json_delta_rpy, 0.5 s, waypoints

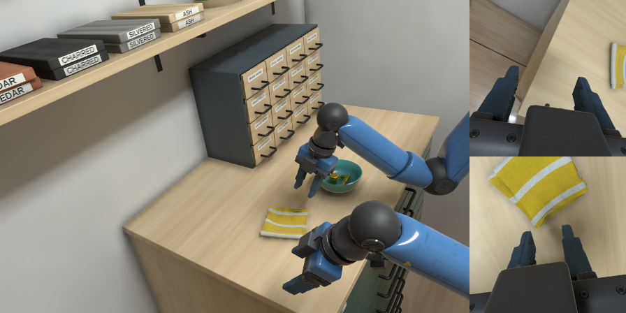R 564 -364 997, 32 -10 -94, 60 -75 29, 36. L 681 -57 1047, 47 -44 -77, -49 -85 19, 70. Camera 790 439 1633, -5 -85 -52, -98 15 -15

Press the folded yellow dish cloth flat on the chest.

{"right": {"position": {"x": 19.9, "y": 0.9, "z": -51.2}, "rotation": {"roll": 1.3, "pitch": 12.6, "yaw": 21.3}, "grip": 0.12}, "left": {"position": {"x": 0.1, "y": -0.1, "z": 0.0}}}
